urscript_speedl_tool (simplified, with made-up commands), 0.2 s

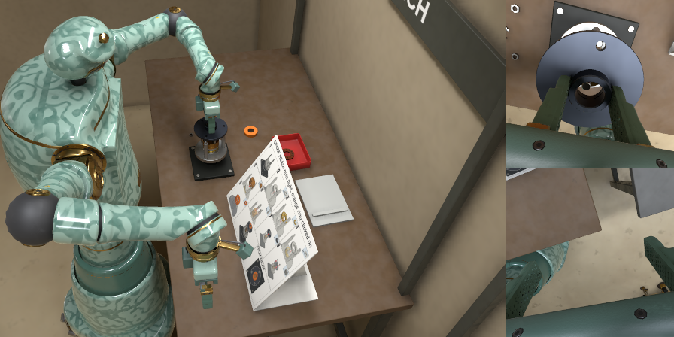R -59 971 543, 1 100 0, 13 0 -99, 110. L -88 1105 1187, -1 100 0, 21 0 -98, 42. Base. Camera 1290, 3 74 67, 100 -5 0

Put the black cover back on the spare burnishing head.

right: speedl(in_tool([0.000, 0.000, 0.000, 0.00, 0.00, 0.00]), a=5)
right: rq_move(0)
left: speedl(in_tool([0.005, 0.001, 0.023, 0.00, 0.00, 0.00]), a=5)
left: rq_move(182)
set_base([0.000, 0.000, 0.00])
